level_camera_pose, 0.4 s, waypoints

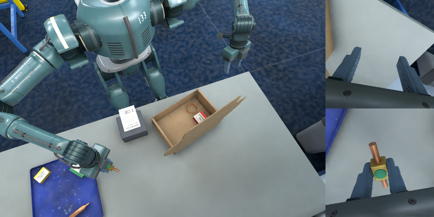R -229 772 97, 19 98 -8, 37 0 93, 23. L 314 698 528, 12 98 -17, 83 -1 56, 60. Base. Camera 876, -1 91 42, 100 1 0
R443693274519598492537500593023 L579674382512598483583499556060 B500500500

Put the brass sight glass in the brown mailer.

R467688292514598485574499567014
